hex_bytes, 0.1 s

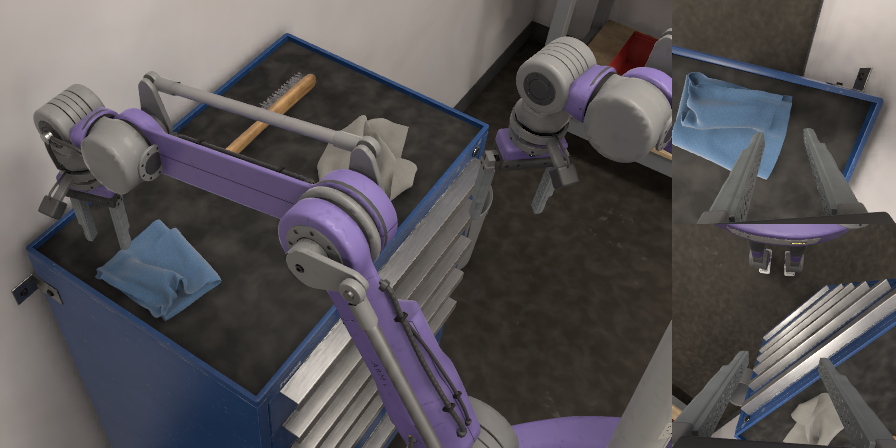R 256 836 735, -5 100 3, -98 -4 -18, 80. L -319 952 766, 0 100 1, -96 0 28, 44. Camera 1974, 2 77 64, 100 -2 0

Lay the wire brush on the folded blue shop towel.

8018028008008007FF0007077AB7D78117ED83E71D
